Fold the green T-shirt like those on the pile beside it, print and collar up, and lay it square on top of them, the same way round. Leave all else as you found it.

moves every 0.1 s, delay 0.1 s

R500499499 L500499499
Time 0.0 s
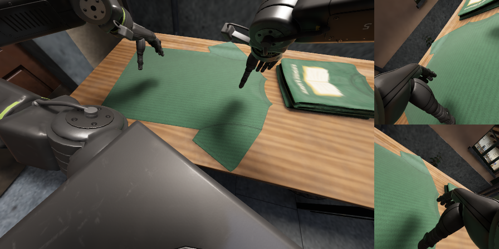C561 R546560328500600500561500580081t513490603i518589604m503590605r489590602l476588586e577493252 L469562350500600500439500420081t513510603i518411604m503411605r489410602l476412586e391524291 E538560

E490498
E466494
E433488
E400482
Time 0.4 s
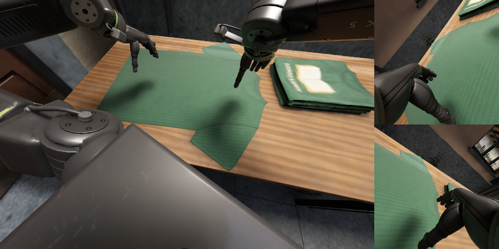C560 R539560331500600500555500583081t513490603i518589604m503590605r489590602l476588586e575493257 L461562347500600500445500417081t513510603i518411604m503411605r489410602l476412586e388524283 E534560

E377478
E369477
E378479
E404483
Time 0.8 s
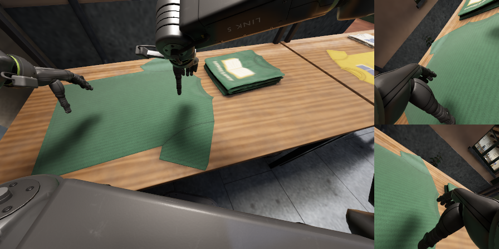C555 R488562336500600500509500600081t513490603i518589604m503590605r489590602l476588586e555495288 L411564313500600500491500400081t513510603i518411604m503411605r489410602l476412586e377525222 E506555

E440489
hold
hold
hold
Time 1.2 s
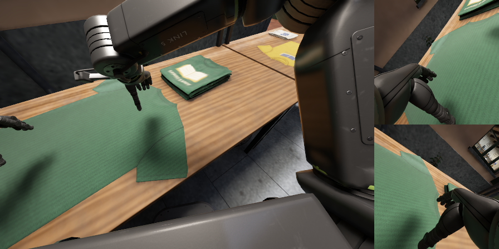C552 R461563328500600500482500598081t513490603i518589604m503590605r489590602l476588586e538496299 L392565286500600500518500402081t513510603i518411604m503411605r489410602l476412586e384526189 E490552

hold
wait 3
R502496499e500496500 L502495499e500496500
R502489499e500490500 L502489499e500489500
R502480499e500481500 L502480499e500481500
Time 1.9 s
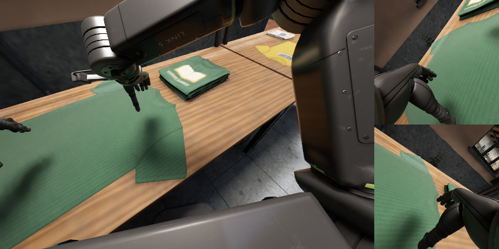C552 R460563328500600500482500598081t513490603i518589604m503590605r489590602l476588586e538496300 L392565285500600500518500402081t513510603i518411604m503411605r489410602l476412586e384527188 E490552

R501471499e500475500 L501471499e499475501
R501465499e500471499 L501465499e499472501
R501466499e500470500 L501465499e499472501
R501467499e500470500 L501466499e499471501
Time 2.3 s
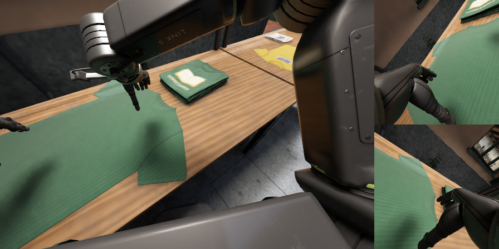C552 R460561328500600500482500598081t513490603i518589604m503590605r489590602l476588586e538496299 L392563285500600500518500402081t513510603i518411604m503411605r489410602l476412586e384527188 E490552

R501469499e499470500 L501469499e500470501
R501469499e499470500 L501469499e500470501
R501469499e499470500 L501469499e500470500
R501469499e499470500 L501469499e500470501
